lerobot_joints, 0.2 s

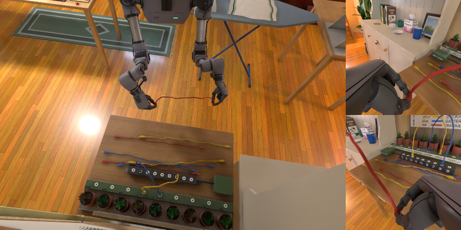R joints 34 -11 92 22 -98 17, 592 -70 140, -26 54 -80, 97 18 -19, 0, tips 14 35 124, 21 55 125, 5 45 63, -12 43 56, -28 40 51. L joints 17 1 113 -9 -85 68, 575 291 143, 45 -41 -79, -55 -83 12, 0, tips 13 -37 124, 21 -56 125, 5 -45 62, -12 -43 56, -28 -40 51. Torso joints 458. Base. Camera 1222 -1 1158, -48 4 -87, 1 100 3
{"right_j1.pos": 34.3, "right_j2.pos": -11.0, "right_j3.pos": 91.8, "right_j4.pos": 21.7, "right_j5.pos": -98.3, "right_j6.pos": 17.3, "right_grip.pos": 0, "right_thumb_x.pos": 13.9, "right_thumb_y.pos": 35.4, "right_thumb_z.pos": 123.8, "right_index_x.pos": 21.1, "right_index_y.pos": 55.1, "right_index_z.pos": 125.1, "right_middle_x.pos": 5.0, "right_middle_y.pos": 45.2, "right_middle_z.pos": 62.9, "right_ring_x.pos": -11.8, "right_ring_y.pos": 42.7, "right_ring_z.pos": 55.6, "right_little_x.pos": -27.7, "right_little_y.pos": 39.8, "right_little_z.pos": 51.2, "left_j1.pos": 16.9, "left_j2.pos": 1.4, "left_j3.pos": 112.6, "left_j4.pos": -8.6, "left_j5.pos": -85.3, "left_j6.pos": 68.5, "left_grip.pos": 0, "left_thumb_x.pos": 13.5, "left_thumb_y.pos": -36.7, "left_thumb_z.pos": 123.7, "left_index_x.pos": 21.2, "left_index_y.pos": -56.1, "left_index_z.pos": 125.1, "left_middle_x.pos": 5.0, "left_middle_y.pos": -45.2, "left_middle_z.pos": 62.4, "left_ring_x.pos": -11.8, "left_ring_y.pos": -43.0, "left_ring_z.pos": 55.5, "left_little_x.pos": -27.7, "left_little_y.pos": -40.2, "left_little_z.pos": 50.9, "t1.pos": 457.6, "forward.pos": 0.0, "left.pos": 0.0, "turn_left.pos": 0.0}

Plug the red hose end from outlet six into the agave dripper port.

{"right_j1.pos": 33.4, "right_j2.pos": -10.8, "right_j3.pos": 92.7, "right_j4.pos": 27.1, "right_j5.pos": -98.3, "right_j6.pos": 21.9, "right_grip.pos": 0, "right_thumb_x.pos": 21.8, "right_thumb_y.pos": 57.4, "right_thumb_z.pos": 115.8, "right_index_x.pos": 19.2, "right_index_y.pos": 34.5, "right_index_z.pos": 115.1, "right_middle_x.pos": 5.0, "right_middle_y.pos": 44.4, "right_middle_z.pos": 62.7, "right_ring_x.pos": -11.7, "right_ring_y.pos": 42.8, "right_ring_z.pos": 55.5, "right_little_x.pos": -27.5, "right_little_y.pos": 39.9, "right_little_z.pos": 51.1, "left_j1.pos": 15.2, "left_j2.pos": 3.9, "left_j3.pos": 116.3, "left_j4.pos": -4.4, "left_j5.pos": -87.2, "left_j6.pos": 76.9, "left_grip.pos": 0, "left_thumb_x.pos": 20.5, "left_thumb_y.pos": -57.0, "left_thumb_z.pos": 115.6, "left_index_x.pos": 19.2, "left_index_y.pos": -35.7, "left_index_z.pos": 115.6, "left_middle_x.pos": 5.0, "left_middle_y.pos": -44.4, "left_middle_z.pos": 63.0, "left_ring_x.pos": -11.7, "left_ring_y.pos": -43.0, "left_ring_z.pos": 55.4, "left_little_x.pos": -27.5, "left_little_y.pos": -40.2, "left_little_z.pos": 50.9, "t1.pos": 457.7, "forward.pos": 0.1, "left.pos": 0.0, "turn_left.pos": 0.0}
